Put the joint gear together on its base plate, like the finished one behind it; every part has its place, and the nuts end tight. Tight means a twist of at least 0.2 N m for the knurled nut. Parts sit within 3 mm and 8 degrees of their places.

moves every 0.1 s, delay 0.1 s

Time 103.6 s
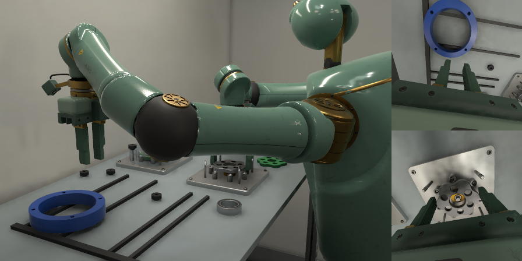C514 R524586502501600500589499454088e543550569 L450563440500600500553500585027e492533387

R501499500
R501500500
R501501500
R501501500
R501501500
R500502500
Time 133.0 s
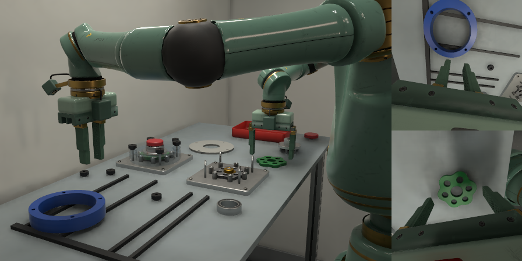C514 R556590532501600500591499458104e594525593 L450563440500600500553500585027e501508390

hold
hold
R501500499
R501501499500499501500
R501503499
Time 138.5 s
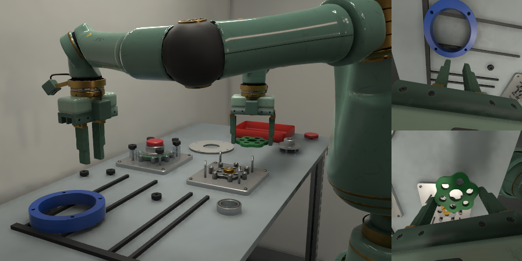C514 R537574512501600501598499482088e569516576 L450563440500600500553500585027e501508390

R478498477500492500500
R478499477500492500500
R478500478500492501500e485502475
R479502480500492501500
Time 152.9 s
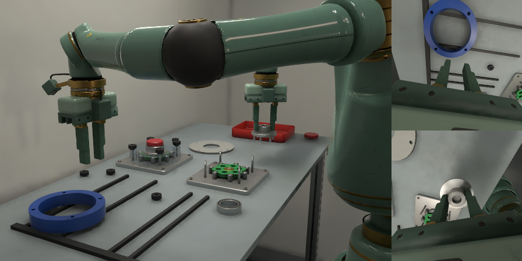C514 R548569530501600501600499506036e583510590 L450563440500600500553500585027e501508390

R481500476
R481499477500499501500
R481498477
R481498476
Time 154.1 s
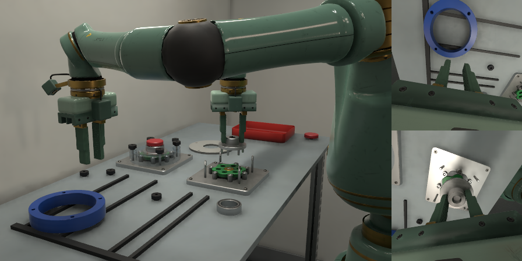C514 R524571500501600501600499506036e559512562 L450563440500600500553500585027e501508390

R500517498
R501513501
R501509501
R500505500
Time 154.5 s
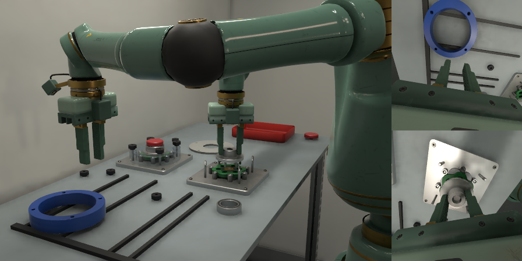C514 R523578499500600501600500506036e560515561 L450563440500600500553500585027e501508390

hold
R501499500
hold
hold
R501500501
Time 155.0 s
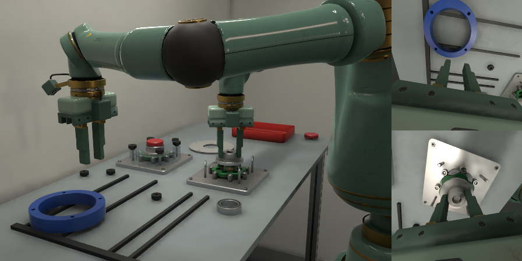C514 R523579499500600501600500506036e560515561 L450563440500600500553500585027e501508390

R501500501500499500500
R501501501
R500502501
R500503501
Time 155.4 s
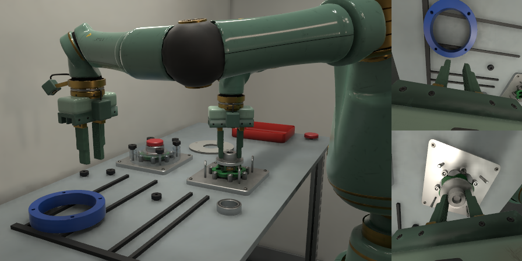C514 R523580500500600501600500507036e560516561 L450563440500600500553500585027e501508390

R500503500
R501503500
R501502500
R500501500
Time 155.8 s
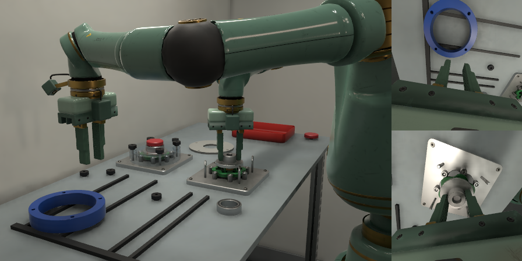C514 R523581500500600501600500507036e560517561 L450563440500600500553500585027e501508390

Re501505500
hold
hold
hold
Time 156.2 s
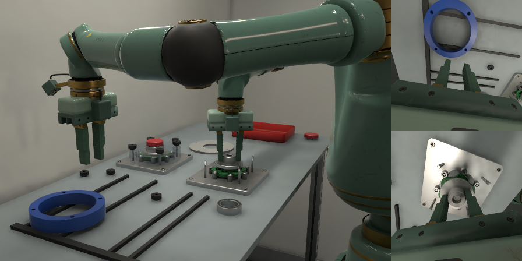C514 R523581500500600501600500507036e560518561 L450563440500600500553500585027e501508390

hold
R501500500
hold
R501501500
R501502500
R501503500
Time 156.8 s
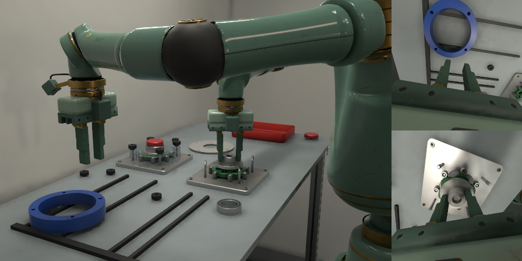C514 R523582500500600501600500507036e560518561 L450563440500600500553500585027e501508390

R501503500
R501502500
R501502500
R501502500
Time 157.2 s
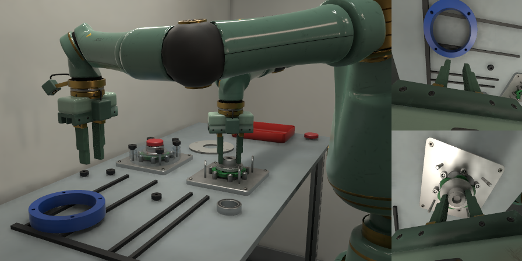C514 R523583500500600501600500507036e560519561 L450563440500600500553500585027e501508390

R501502500
hold
hold
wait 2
R500501500500500500516
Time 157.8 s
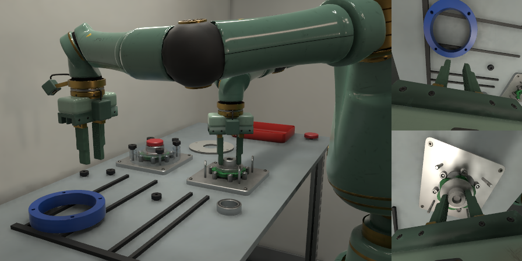C514 R523584500500600501600499507036e560519561 L450563440500600500553500585027e501508390

hold
hold
hold
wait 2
R500493500 L500501502500501500509
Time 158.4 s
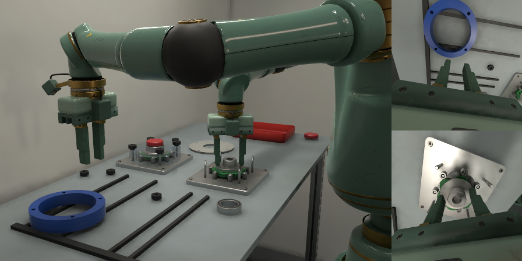C514 R523584500501600501600499507052e560520560 L450563440500600500553500585027e501508390

R500485500 L500504504500502500500
R500477500 L499506506500504500500
R500473503 L499508508500505501500
R500474515500499500500 L499510511500507501500
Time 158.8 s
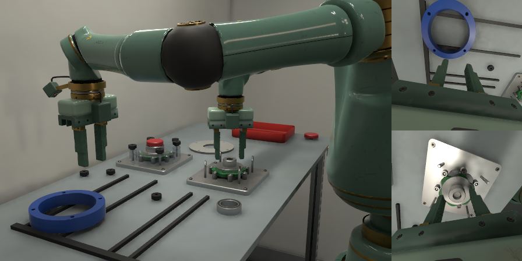C514 R523577500500600501600500507052e560514562 L450565442500600500557500582036e501509392

R500480530500498500500 L498513512500508500500
R499489540500497500500 L498514513500508500500
R498495546500497500500 L498515513500508500500
R498499547500497500500 L498514513500508501500
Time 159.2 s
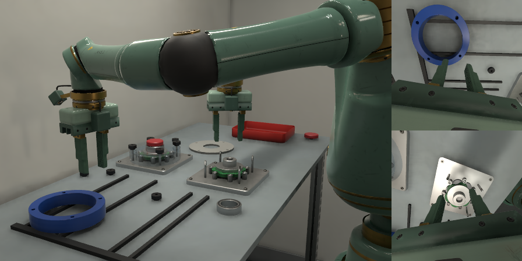C514 R522570513500600501599500510052e565508573 L449571447500600500566500575036e499513397

R497499547500497500500 L499514511500508500500
R498499547500497499500e521497523 L499514507
R498498548500497500500 L500515504
R498498548500497500500 L500514501500500501500
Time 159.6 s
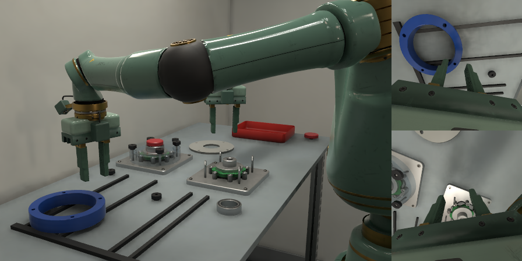C514 R521569534500600500599500515052e575507584 L448577451500600500572500570036e499516401

R497498546501497500500 L501511500
R497499544501497500500 L501508499
R498499540500497500500 L500505499
R498499536500498500500 L500502500
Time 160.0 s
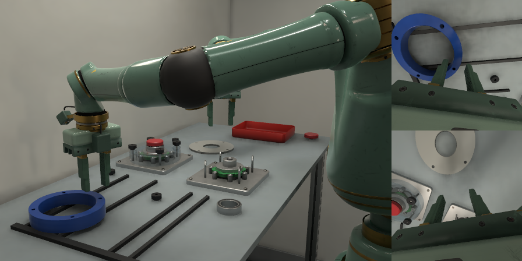C514 R519569553500600500598500520052e582504590 L448582451500600500572500569036e499518402

R499499529501498500500
R499499521
R500500515
R500500508500500500500
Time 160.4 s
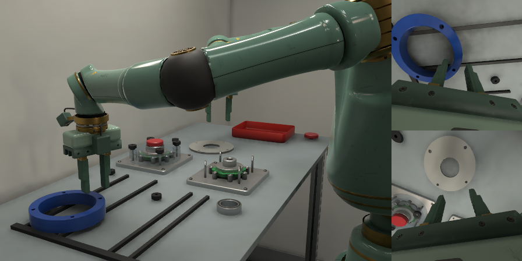C514 R518569564500600501598500522052e585503592 L448582451500600500572500569036e499518402

hold
hold
hold
hold
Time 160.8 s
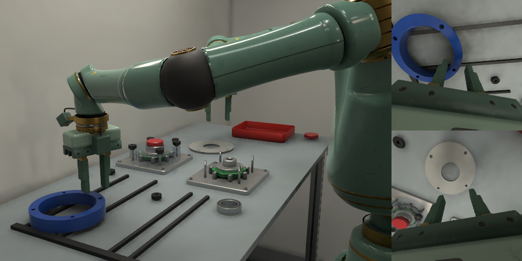C514 R518569566500600501598500522052e585503592 L448582451500600500572500569036e499518402

L501502500
L501504500
L501506500
L501508500
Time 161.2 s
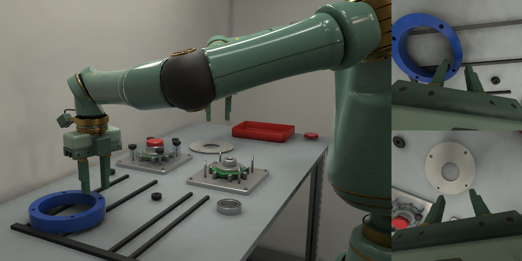C514 R518569566500600501598500522052e585503592 L448583451500600500572500569036e500519402

L501509500
L501509501
L500509501
L500508500
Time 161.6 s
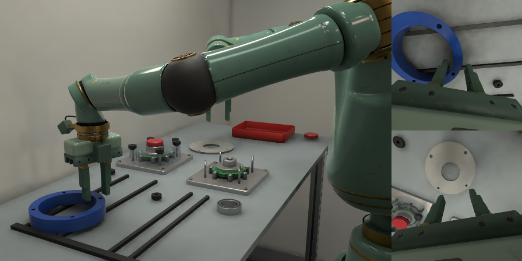C514 R518569566500600501598500522052e585503592 L448588451500600500572500569036e500521403

L500506499
L501504500
L501502500
hold
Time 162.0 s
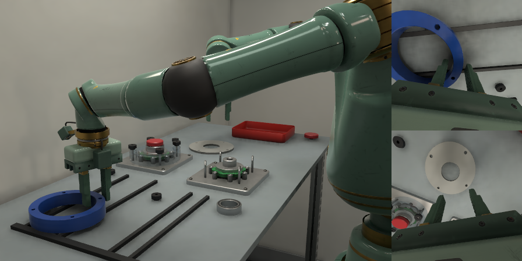C514 R518569566500600501598500522052e585503592 L448590451500600500572500569036e500522404

hold
L500499500500500500464
hold
hold
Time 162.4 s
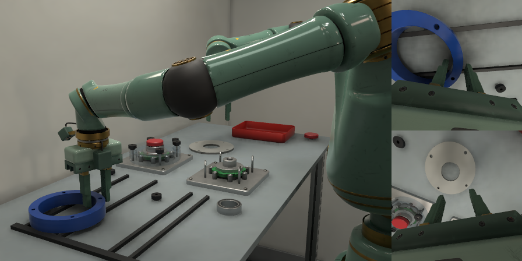C514 R518569566500600501598500522052e585503592 L448590451500600500572500569018e500522404

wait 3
L501499500
L501498500
L501497500
L501496500
L501495500
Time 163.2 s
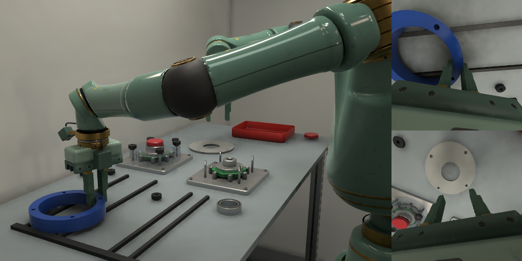C514 R518569566500600501598500522052e585503592 L448590451500600500572500569018e500522403

L500494500
L500493500
L500494500
L500495500
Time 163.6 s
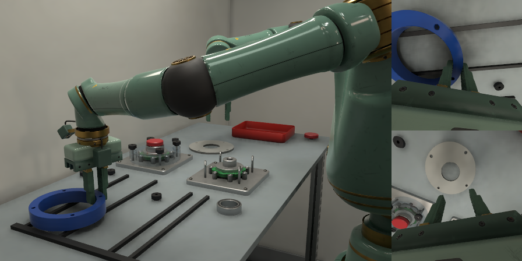C514 R518569566500600501598500522052e585503592 L448589451500600501572499569018e500521403

L500494499
L500494499
hold
L501497500
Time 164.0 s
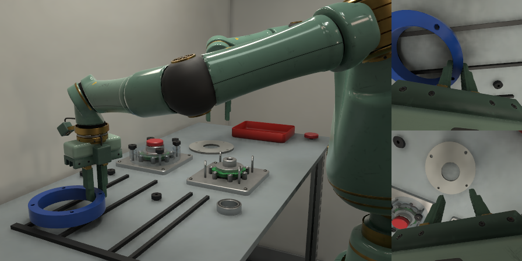C514 R518569566500600501598500522052e585503592 L448587451500600501572499569018e500520403

hold
L500497500499500502500
hold
hold
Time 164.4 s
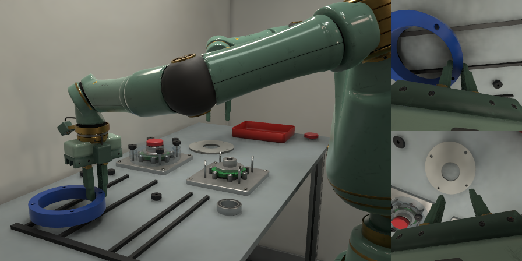C514 R518569566500600501598500522052e585503592 L448587452500600500572500569018e500520403

L501495499
L501491499
L500487500
L499484500
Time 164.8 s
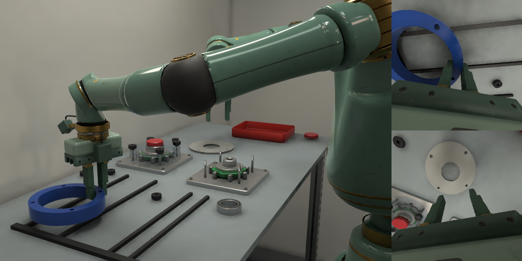C514 R518569566500600501598500522052e585503592 L448585451499600500572500569018e500519402

L500480499
L501476499
L502472501
L503472503
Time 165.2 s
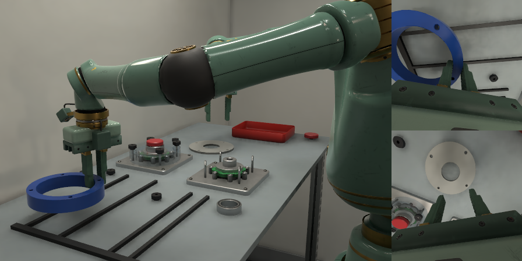C514 R518569566500600501598500522052e585503592 L448577451499600500572500570018e499515400

L511479507499501500500
L520487511
L524493514499502501500
L525496516
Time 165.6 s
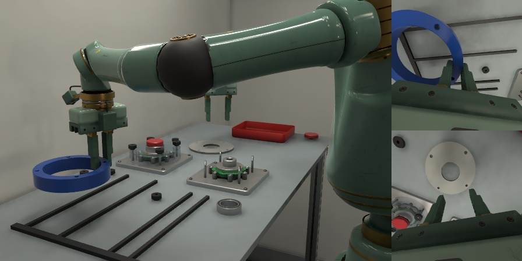C514 R518569566500600501598500522052e585503592 L454570455500600500572500569018e499513399

L525498517
L526499517500501500500
L526500516
L526499515499501501500
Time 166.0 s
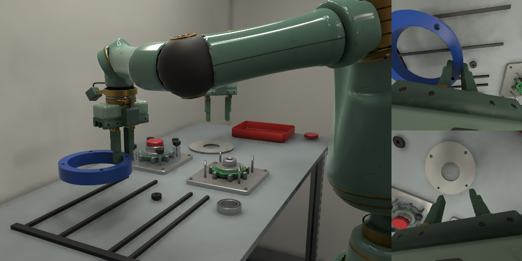C514 R518569566500600501598500522052e585503592 L464570462499600500573500568018e499513399

L527498516499502501500
L526497516
L525498516
L524499515499501500500
